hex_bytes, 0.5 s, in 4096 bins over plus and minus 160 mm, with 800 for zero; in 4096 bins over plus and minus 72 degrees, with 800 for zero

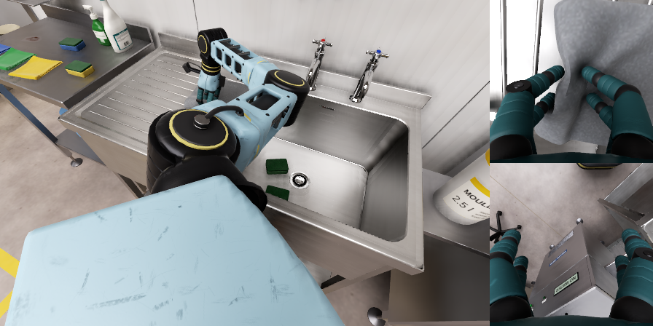R 426 269 -177, 0 100 0, -34 0 94, 112, tips 19 -66 131, 19 66 131, -19 66 131, -19 -66 131. L -134 505 648, -20 98 6, 26 0 97, 19, tips 18 19 132, 19 -16 134, -19 -26 130, -19 28 131. Camera 1437, 0 80 59, 100 0 0

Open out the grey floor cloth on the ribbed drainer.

8008008008008008000008008008008008008008008008008008008007FF8017F18008008006918008477F180079E7F38007D6806800829806
